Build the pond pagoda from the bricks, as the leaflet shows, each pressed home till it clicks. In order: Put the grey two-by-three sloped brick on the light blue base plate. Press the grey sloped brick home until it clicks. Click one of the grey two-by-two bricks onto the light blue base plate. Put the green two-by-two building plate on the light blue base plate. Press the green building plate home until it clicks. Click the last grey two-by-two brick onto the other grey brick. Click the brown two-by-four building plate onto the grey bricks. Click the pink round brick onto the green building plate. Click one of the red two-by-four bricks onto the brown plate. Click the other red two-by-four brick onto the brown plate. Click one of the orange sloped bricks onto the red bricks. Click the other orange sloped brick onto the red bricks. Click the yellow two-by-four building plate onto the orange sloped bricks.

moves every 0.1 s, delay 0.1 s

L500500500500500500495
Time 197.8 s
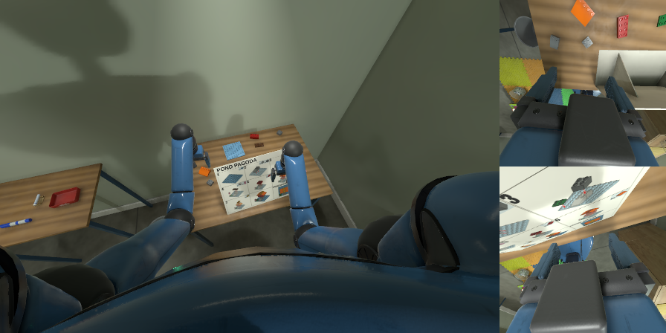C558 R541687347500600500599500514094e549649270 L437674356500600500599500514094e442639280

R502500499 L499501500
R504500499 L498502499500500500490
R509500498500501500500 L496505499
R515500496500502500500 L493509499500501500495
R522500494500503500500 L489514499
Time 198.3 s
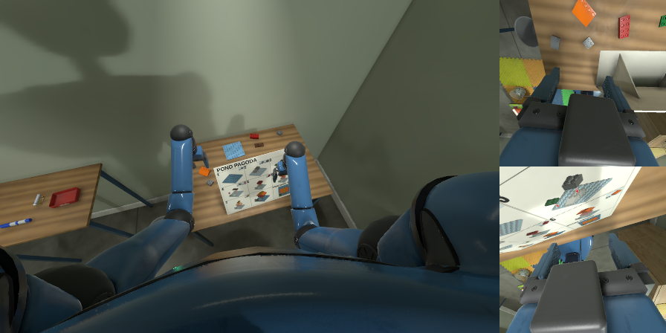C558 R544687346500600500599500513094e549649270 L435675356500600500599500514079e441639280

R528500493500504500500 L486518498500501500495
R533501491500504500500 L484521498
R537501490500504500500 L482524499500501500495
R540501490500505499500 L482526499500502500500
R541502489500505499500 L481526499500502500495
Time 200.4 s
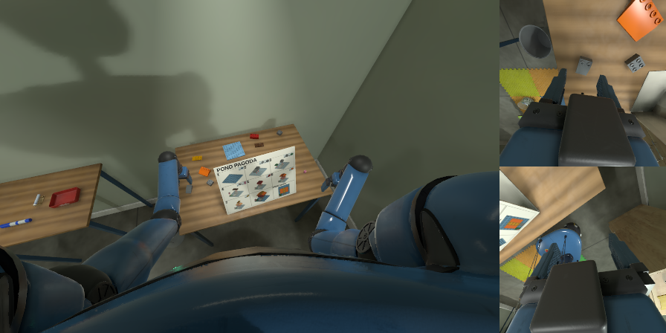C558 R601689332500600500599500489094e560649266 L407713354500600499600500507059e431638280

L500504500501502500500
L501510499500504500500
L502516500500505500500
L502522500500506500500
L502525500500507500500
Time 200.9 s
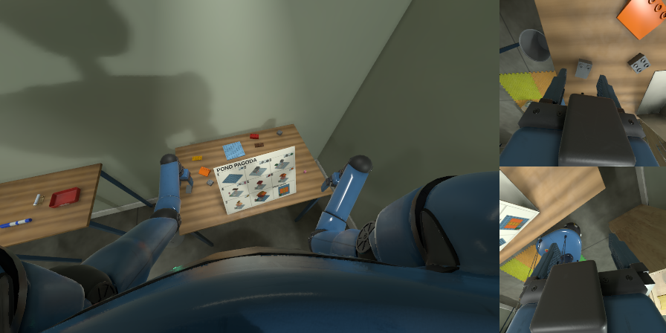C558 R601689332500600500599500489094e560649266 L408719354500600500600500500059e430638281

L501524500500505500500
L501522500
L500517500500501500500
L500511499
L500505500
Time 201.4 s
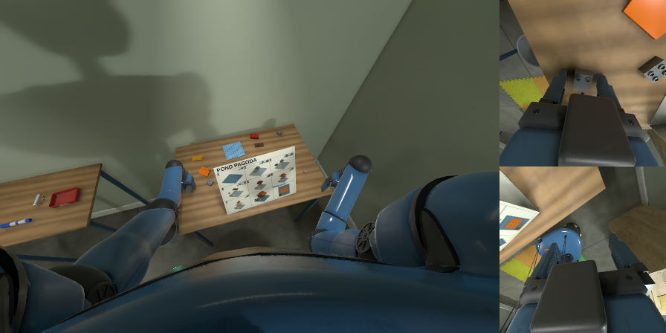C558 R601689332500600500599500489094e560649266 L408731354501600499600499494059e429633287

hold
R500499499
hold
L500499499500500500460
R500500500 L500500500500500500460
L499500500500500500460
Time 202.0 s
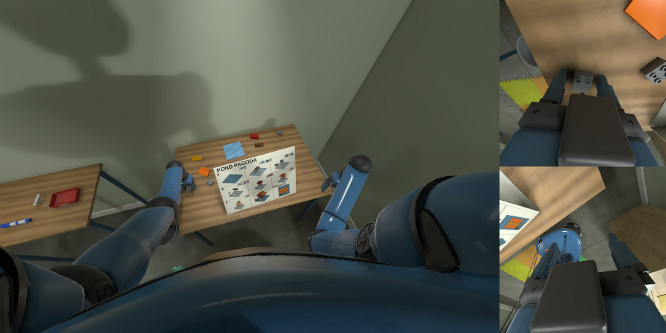C558 R601689332500600500599500489094e560649266 L408732354501600499600499494059e428633288

hold
L500500500500500500464
hold
hold
hold
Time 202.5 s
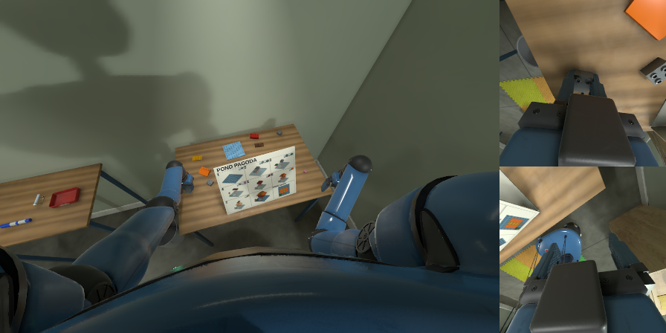C558 R601689332500600500599500489094e560649266 L408732354500600499600499494031e428632289

hold
L500499499
hold
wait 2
L500497500
L500493500
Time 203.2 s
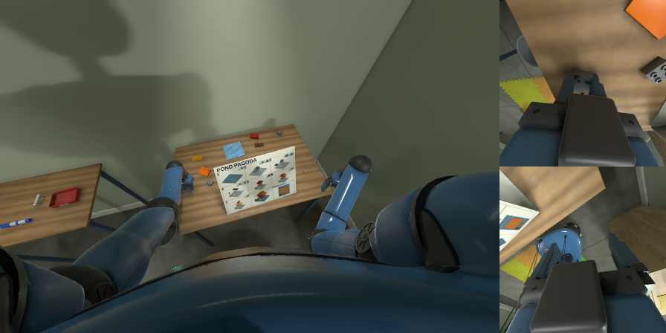C558 R601689332500600500599500489094e560649266 L408732354501600499600499494031e428633288

L500488500
L500482499500499500500
L501476499500495500500
L503473498500490500500
L505474499500486500500
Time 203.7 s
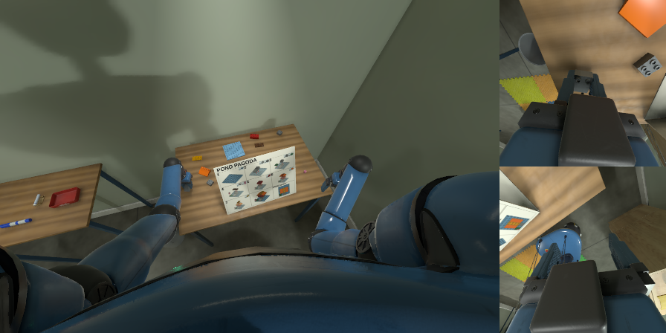C558 R601689332500600500599500489094e560649266 L408723354500600500600500497031e430637282

L506478499500483500500
L506482499500482500500
L506485499499483500500
L505487499499486500500
L503489500500489500500
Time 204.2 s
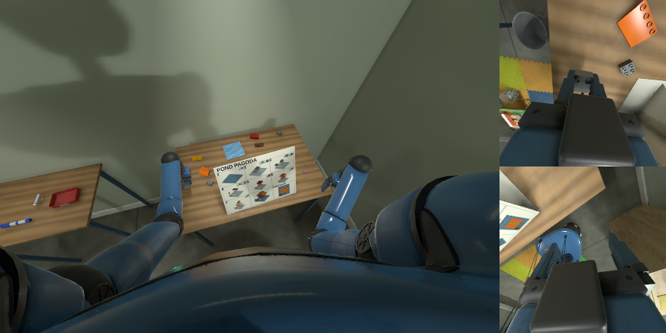C558 R601689332500600500599500489094e560649266 L411712353500600500596500527031e433640277

L502493500500493500500
L501496499500496500500
L500497500500498500500
hold
L500500500
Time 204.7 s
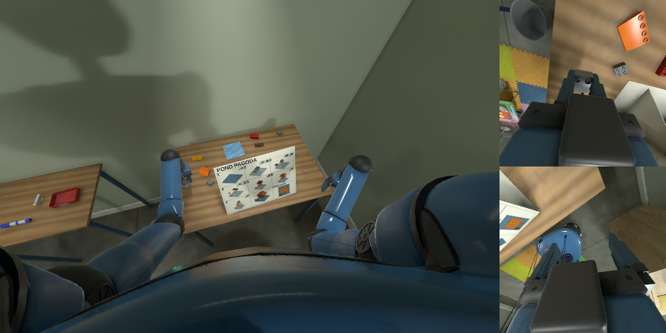C558 R601689332500600500599500489094e560649266 L412708353500600500592500539031e433641277

hold
hold
B503500498
B508500495
B513499492
B518499489
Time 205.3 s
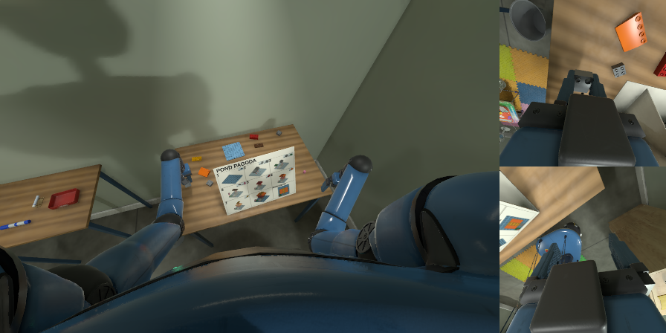C558 R601689332500600500599500489094e560650267 L412708354500600500592500539031e433641278

B524499485
B528498483
B530498481
B532498479
B534498478
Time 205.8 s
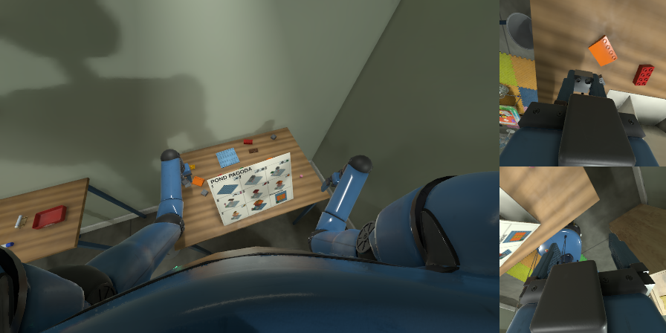C558 R601689332500600500599500489094e561649267 L413708353500600500592500539031e434640279

B535498478
B535498478
B534498479
B532498480
B529498481
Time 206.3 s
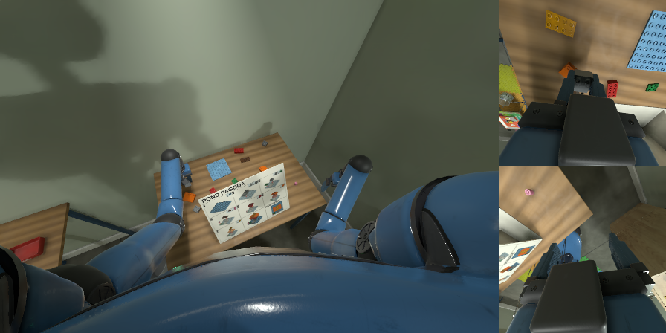C558 R601689331500600500599500489094e561649265 L413708353500600499592500539031e433640276

B525498484
B520499487
B516499490
B511500493
hold
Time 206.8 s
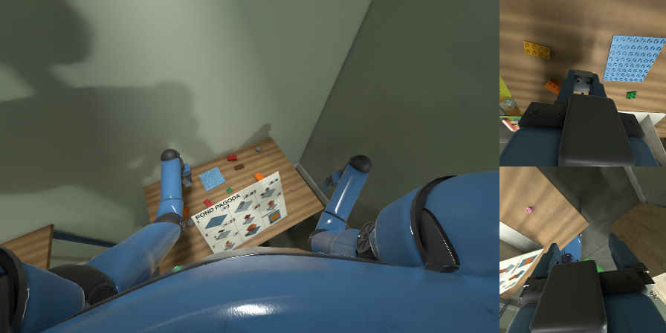C558 R601689331500600500599500489094e560649266 L412708353500600499592500539031e433640277

hold
hold
hold
hold
hold
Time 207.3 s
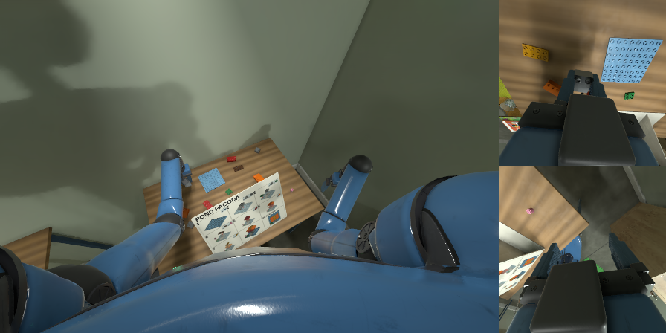C558 R601689332500600500599500489094e560649266 L413708353500600500592500539031e433640277

hold
hold
hold
L502500500
L505501501
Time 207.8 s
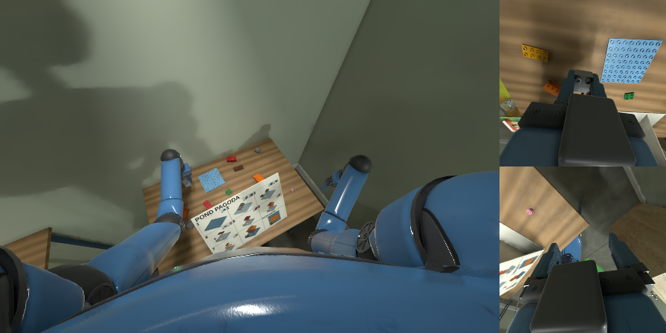C558 R601689331500600500599500489094e560649265 L413708353500600500592500539031e433640277

L509502502500499500500
L513504503500498500500
L518506504500497500500
L522507505500497500500
L526508506500497500500
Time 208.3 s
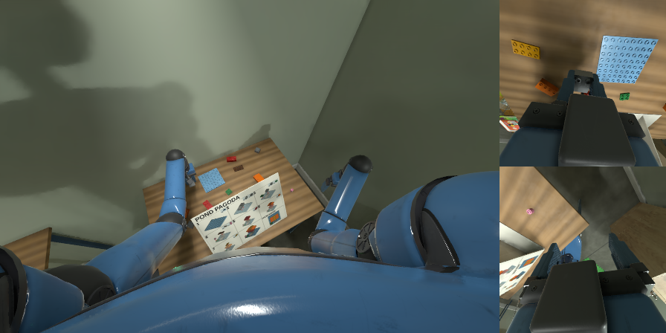C558 R601689331500600500599500489094e560649265 L418710354500600499591500542031e435640277

L528509507500496500500
L529509507500496500500
L529509508501496499500
L529510508501496499500
L527511507500496500500
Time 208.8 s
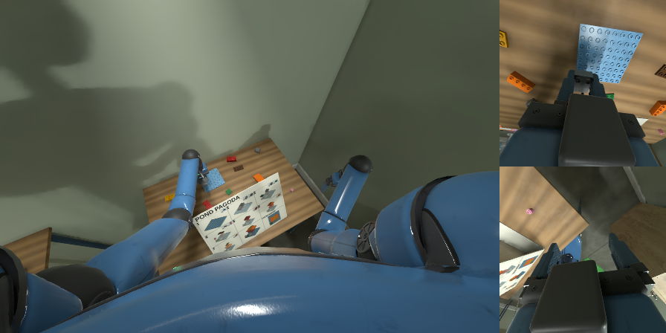C558 R601689332500600500599500489094e560649266 L434715358500600500588500548031e440639281

L522514506500497500500
L516517504
L509517502
L502514501
L499509500
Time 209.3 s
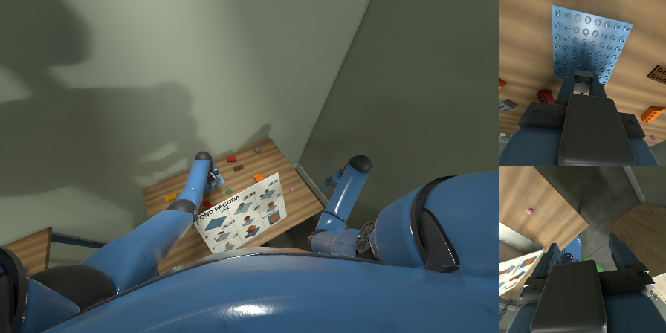C558 R601689332500600500599500489094e560649266 L444724361500600500586500552031e444635288

L499505500
L500502500500499500500
L500501499
hold
hold
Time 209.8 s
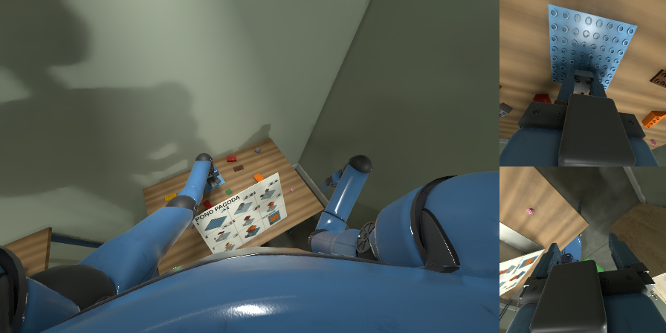C558 R601689332500600500599500489094e560649266 L444727361500600500585500552031e444633290

L501501499
L501503499
L501503499
L500503500
L500503500
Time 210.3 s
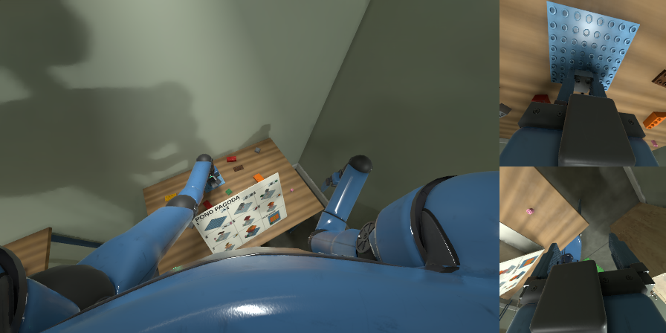C558 R601689332500600500599500489094e560649266 L444728361500600499585500552031e444633290

L500503500
hold
L500501501
L500502500
hold
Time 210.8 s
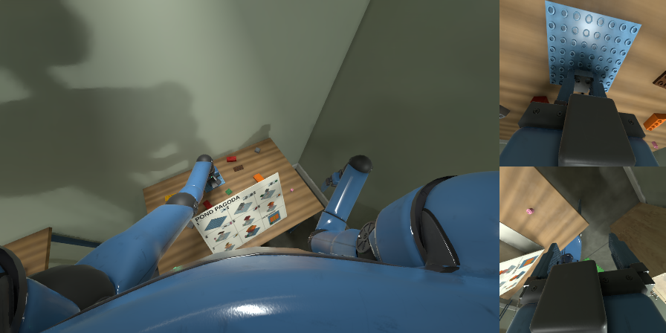C558 R601689332500600500599500489094e560649266 L444729361500600500585500552031e444632292

hold
L500503500
hold
L499504500
hold
L499505499
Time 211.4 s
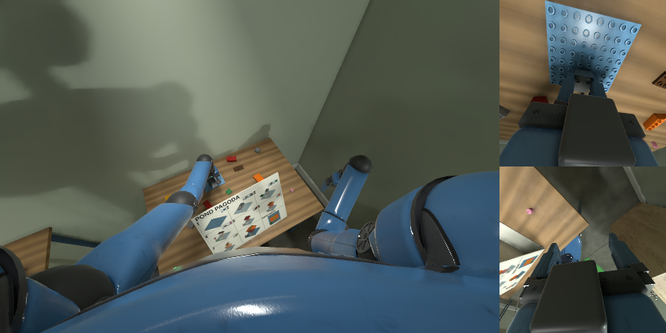C558 R601689332500600500599500489094e560649266 L444729362500600500585500552031e444631293

L500506499
hold
hold
L499507500
hold
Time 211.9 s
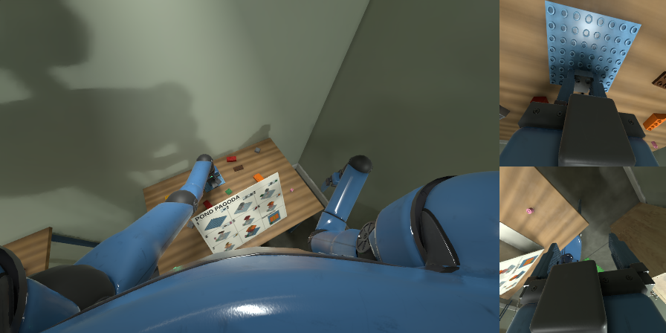C558 R601689332500600500599500489094e560650266 L444729362500600500585500552031e444631294

L498508500
L498509500
hold
L498510499
hold
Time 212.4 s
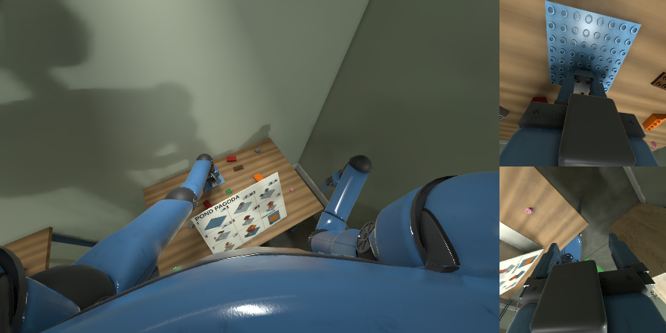C558 R601689332500600500599500489094e560650267 L444729363501600500585500552031e444629297

hold
L499508498
L499507498
L499504497
L500503496
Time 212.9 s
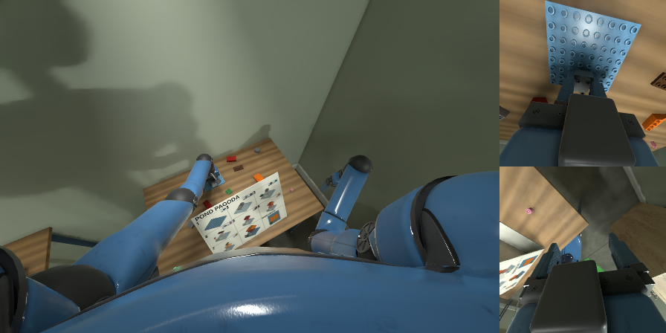C558 R601689332500600500599500489094e560649266 L444729363501600500585500552031e444629295

L500501496
hold
hold
hold
L500500499
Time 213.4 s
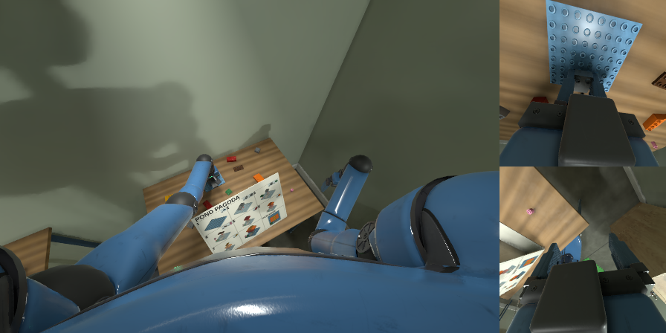C558 R601689332500600500599500489094e560649266 L444729362500600500585500552031e444631292

hold
hold
hold
L500499501
hold
L500499502
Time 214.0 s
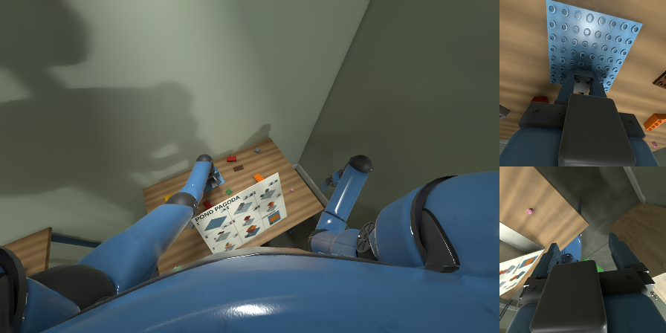C558 R601689332500600500599500489094e560649266 L444729361500600499585500552031e444631292

hold
hold
hold
L499500500
hold
hold
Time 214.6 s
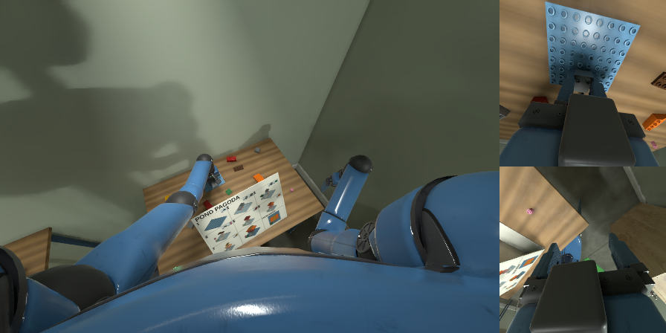C558 R601689332500600500599500489094e560649266 L444729362500600499585500552031e444631293

L500500501
hold
L500499500
hold
hold
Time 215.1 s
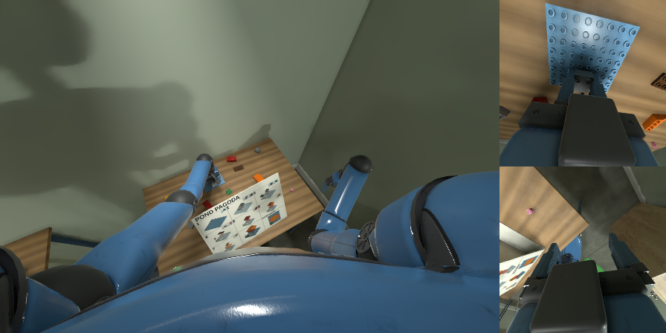C558 R601689332500600500599500489094e560649266 L444729362500600499585500552031e444630293

hold
L500500500
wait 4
L501500499
hold
hold
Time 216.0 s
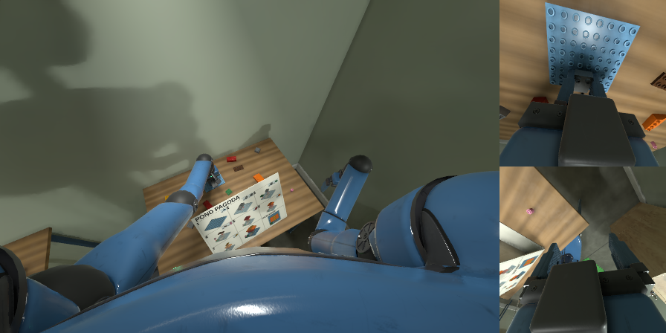C558 R601689332500600500599500489094e560649266 L444729362500600500585500552031e444631293

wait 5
L499499500
hold
hold
L500500499
hold
hold
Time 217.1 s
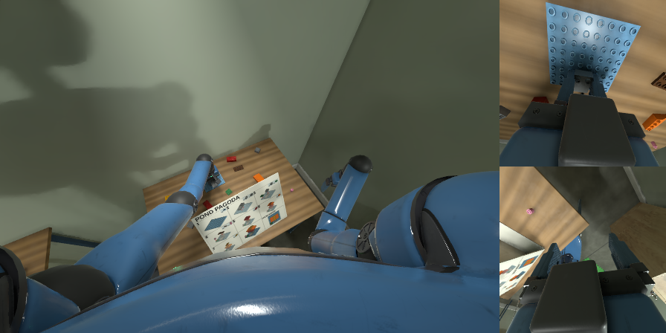C558 R601689332500600500599500489094e560649266 L444729362500600500585500552031e444631293

L500501500
hold
hold
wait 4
L500501500
hold
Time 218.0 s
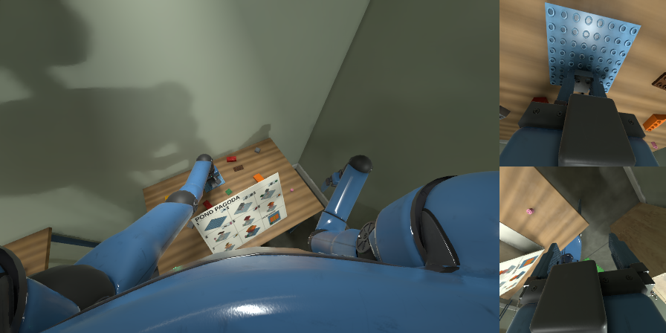C558 R601689332500600500599500489094e560649266 L444729362500600499585500552031e444631293

L500502500
L500503500
L500504500
L500505499
hold
